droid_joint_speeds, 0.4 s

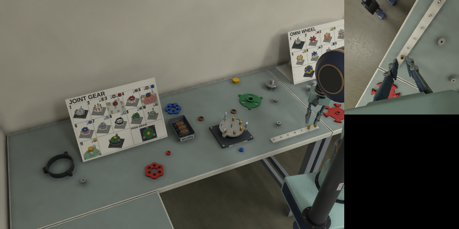R joints 29 44 11 99 -13 37 19, 508 -182 66, 0 0 -100, 51 86 0, 25. Torso joints 395. Base. Camera -590 662 1224, 73 -11 -67, -16 -99 -2

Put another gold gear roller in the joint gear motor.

[0.00, 0.02, 0.00, 0.00, 0.00, -0.01, -0.01, 0.82, 0.000, 0.000, 0.000, 0.000]
